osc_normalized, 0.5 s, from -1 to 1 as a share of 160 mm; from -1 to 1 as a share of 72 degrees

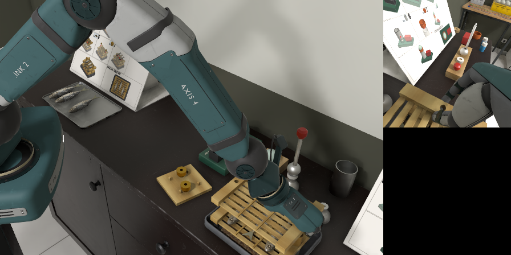R 651 -146 963, 27 37 -89, 60 -79 -14, 8, tips 16 31 124, 15 61 125, 6 45 63. Base. Camera 343 -625 1597, 12 79 -60, 99 -15 1

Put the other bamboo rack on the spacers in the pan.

[0.001, 0.002, -0.066, -0.004, 0.004, 0.006, 1.00, 0.000, 0.000, 0.000, 0.000, 0.000, 0.000, 0.000, 0.000, 0.000, 0.000, 0.000, 0.000]
